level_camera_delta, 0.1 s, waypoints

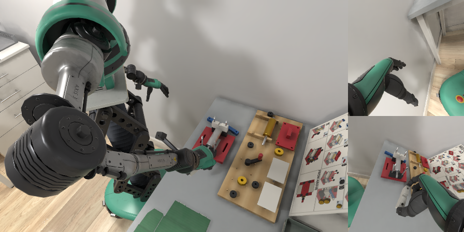R 17 686 409, -9 99 10, 79 1 62, 44, tips 15 6 125, 15 85 125, 6 44 64, -10 41 57, -22 41 52. L -176 835 954, 0 100 0, -97 0 -24, 96, tips 15 12 123, 21 -106 124, 4 -106 125, -13 -107 122, -28 -104 102. Base. Camera 1579, -7 72 69, 100 9 0

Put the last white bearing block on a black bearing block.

R508483520500523500485t501518499i502482499m500501499r500501499l500500500 L500500501500500500500
